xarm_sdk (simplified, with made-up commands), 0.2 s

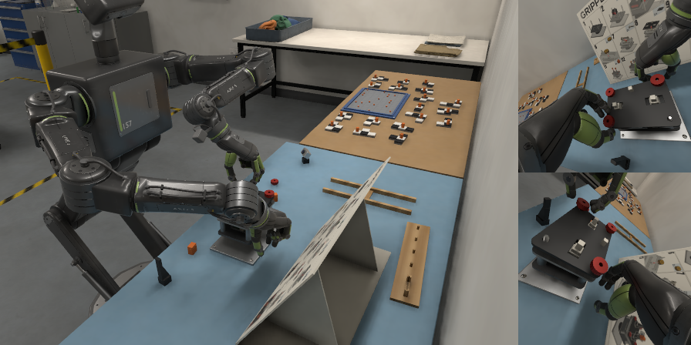R 581 -116 58, 0 0 -100, 11 99 0, 29, tips 15 25 125, 24 69 126, 6 69 126, -10 40 66, -21 39 60. L 453 -1 140, 0 -1 -100, -90 -43 0, 30, tips 15 -24 125, 24 -69 126, 6 -69 125, -10 -40 66, -22 -40 59. Base. Camera 930 -748 673, -43 75 -50, 87 49 -2
right.set_servo_cartesian([581.5, -115.7, 57.7, 179.8, -0.1, 173.7])
right.set_gripper_position(260)
right.move_thumb(15.0, 24.8, 124.5)
right.move_index(23.6, 69.1, 125.6)
right.move_middle(6.0, 69.2, 125.6)
right.move_ring(-10.0, 40.0, 66.0)
right.move_little(-21.1, 38.9, 59.7)
left.set_servo_cartesian([452.6, -1.3, 140.0, 179.9, -0.3, -64.7])
left.set_gripper_position(262)
left.move_thumb(15.3, -24.4, 124.6)
left.move_index(24.2, -69.2, 125.7)
left.move_middle(5.7, -68.7, 125.5)
left.move_ring(-9.8, -39.9, 65.9)
left.move_little(-21.6, -39.6, 59.2)
base.move(0.0, 0.0, 0.0)

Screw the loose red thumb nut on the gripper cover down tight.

right.set_servo_cartesian([581.5, -115.9, 57.7, 179.7, -0.1, 173.7])
right.move_thumb(15.0, 25.0, 124.5)
right.move_index(23.6, 69.0, 125.6)
right.move_ring(-10.3, 40.3, 65.6)
right.move_little(-21.6, 38.9, 59.6)
left.set_servo_cartesian([452.9, -1.1, 137.7, 180.2, 0.3, -40.9])
left.set_gripper_position(250)
left.move_thumb(15.3, -27.3, 124.6)
left.move_index(24.2, -66.2, 125.7)
left.move_middle(6.2, -66.2, 125.5)
left.move_ring(-9.9, -40.1, 65.7)
left.move_little(-21.4, -39.6, 59.3)
base.move(0.2, 0.0, 0.0)
